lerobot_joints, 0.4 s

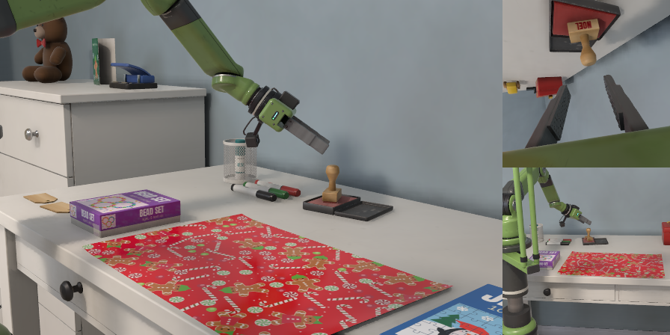R joints -38 66 72 -108 40 114, 596 302 124, 82 -7 -56, 6 100 -4, 54. Camera 549 -886 306, -8 98 -19, 100 8 0
{"j1.pos": -38.4, "j2.pos": 66.1, "j3.pos": 72.1, "j4.pos": -107.9, "j5.pos": 40.5, "j6.pos": 114.0, "grip.pos": 52}

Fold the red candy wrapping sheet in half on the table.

{"j1.pos": -35.0, "j2.pos": 60.9, "j3.pos": 81.1, "j4.pos": -88.9, "j5.pos": 35.7, "j6.pos": 89.2, "grip.pos": 55}
